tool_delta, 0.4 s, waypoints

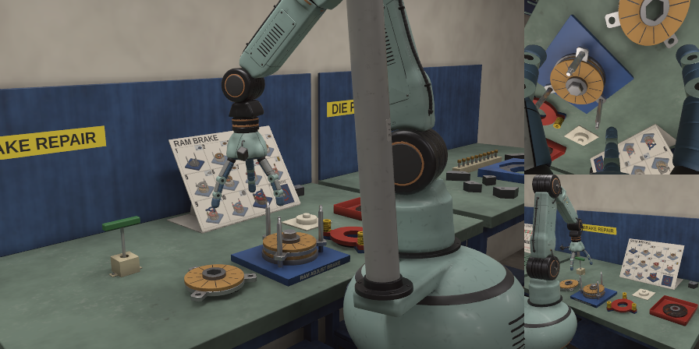R -38 300 1146, 2 100 1, -83 1 55, 142, tips 0 -82 146, 71 41 147, -71 41 147. Base. Camera 491, -1 21 98, 100 3 0

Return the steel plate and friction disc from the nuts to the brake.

R586525558500501502500i500500500m500500500 B500500500
